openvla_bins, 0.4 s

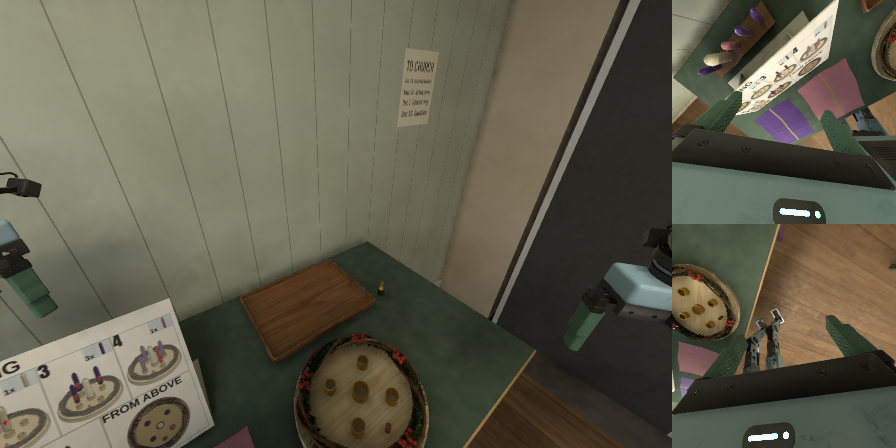R 391 170 336, 0 88 48, 95 14 -26, 110. L -454 104 352, 0 88 48, 96 13 -23, 110. Base. Head 0 29. Camera 662, 0 -88 -48

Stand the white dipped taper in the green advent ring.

128 128 128 128 128 128 255 94 132 137 128 132 130 221 128 128 128 128 128
